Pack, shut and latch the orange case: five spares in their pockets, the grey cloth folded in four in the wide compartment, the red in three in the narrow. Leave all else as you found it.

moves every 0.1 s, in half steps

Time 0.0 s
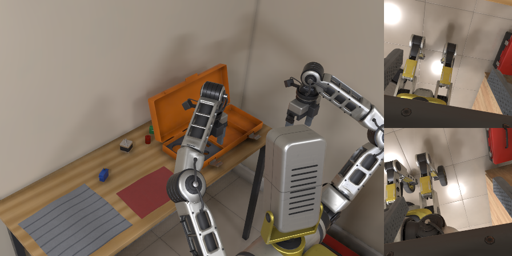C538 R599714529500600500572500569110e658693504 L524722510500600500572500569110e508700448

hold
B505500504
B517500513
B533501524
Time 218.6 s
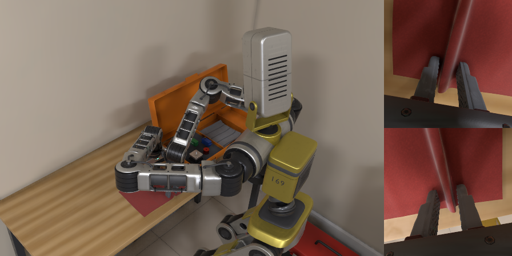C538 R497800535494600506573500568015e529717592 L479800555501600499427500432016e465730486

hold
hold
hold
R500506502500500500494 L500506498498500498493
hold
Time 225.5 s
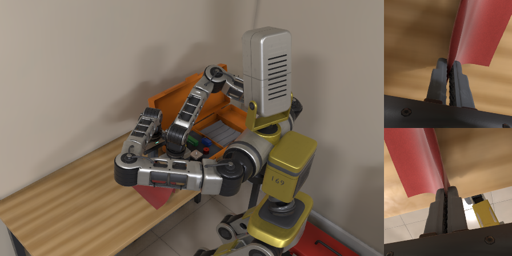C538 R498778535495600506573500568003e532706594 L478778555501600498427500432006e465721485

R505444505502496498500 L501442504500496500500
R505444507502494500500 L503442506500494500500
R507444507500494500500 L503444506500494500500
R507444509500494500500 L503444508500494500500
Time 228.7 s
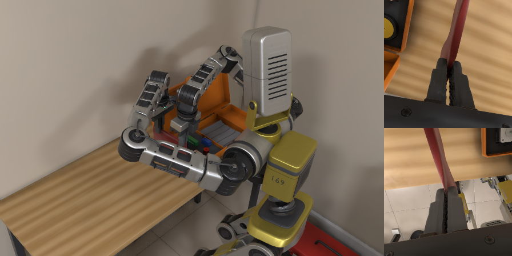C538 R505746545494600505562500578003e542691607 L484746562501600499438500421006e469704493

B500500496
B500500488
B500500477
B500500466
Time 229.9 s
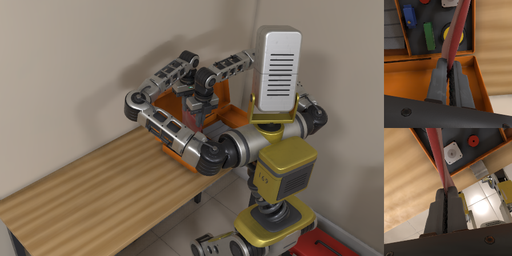C538 R522746576497600507590500544003e579691616 L510746601501600498410500456006e466704542

B500500423
B500500426
B500500430
B500500436
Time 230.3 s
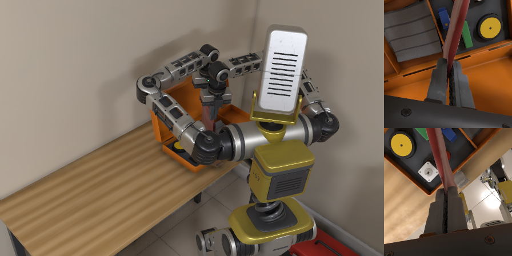C538 R534746587498600507597500525003e600691614 L527746614500600498403500475006e473704568

B500500444
L498500498 B500500452
B500500462
R498500500 B500500472
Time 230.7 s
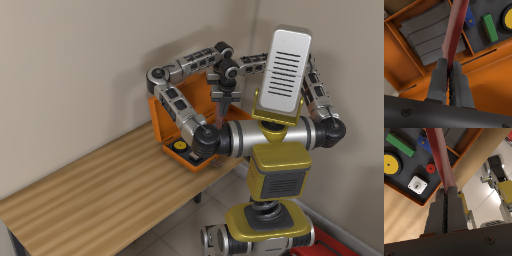C538 R545746593499600507600500509003e613691610 L542746621500600498400500491006e481704583

B500500483
R498500498 L498500500
hold
hold
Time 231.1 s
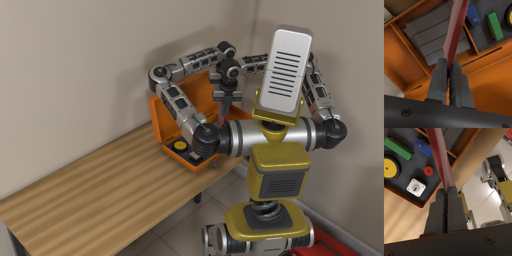C538 R545746594500600508600500508003e615691609 L543746622500600498400500493006e483704586

hold
hold
hold
hold
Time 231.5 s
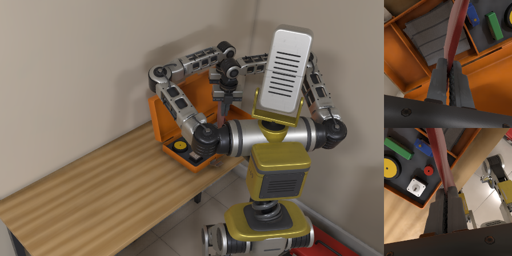C538 R545746594500600508600500508003e615691609 L543746622500600498400500493006e482704586

hold
hold
hold
hold
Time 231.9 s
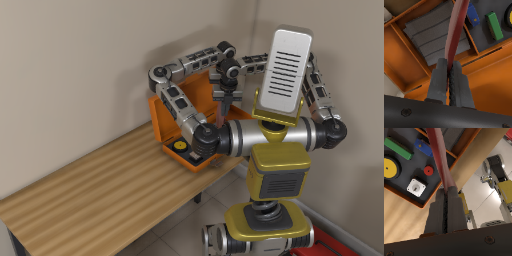C538 R546746594500600508600500508003e615691609 L543746622500600498400500493006e482704586

hold
hold
hold
hold
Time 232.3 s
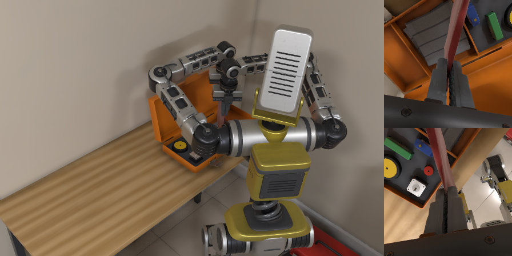C538 R546746594500600508600500508003e615691609 L543746622500600498400500493006e482704586

hold
hold
hold
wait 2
R503500504500498500500 L501500504500498500500
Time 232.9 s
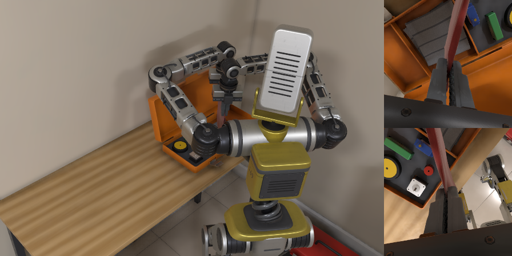C538 R546746594500600508600500508003e615691609 L543746622500600498400500492006e482704586

R505500509500494502500 L499500508502494500500
R508500515502490502500 L498500514502490500500
R511502521502488500500 L499500520502488500500
R516502526502486500500 L502502524502484500500
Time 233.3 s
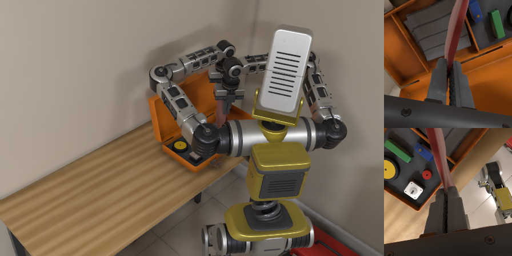C538 R548746598499600509599500515003e618692610 L543746625500600499401500485006e483704587

R519502530502482500500 L502502526502482500500
R519502532502480500500 L502502528502482500500
R519502534502482500500 L502502528504480499500
R521502533502482500500 L504502528504480501500
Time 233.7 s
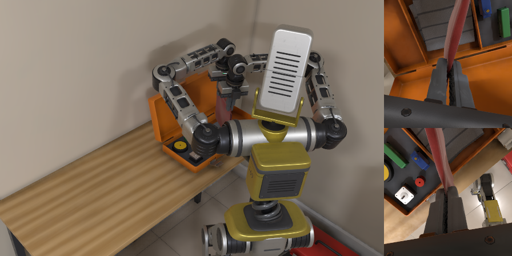C538 R551747604497600510596500528003e624695612 L544747630501600501404501472006e486705588

R521502533502480500500 L506502527504482501500
R523502533502482500500 L506502525504482499500
R523504533502482500500 L506504525504482499500
R523504533504482499500 L508504525504482499500
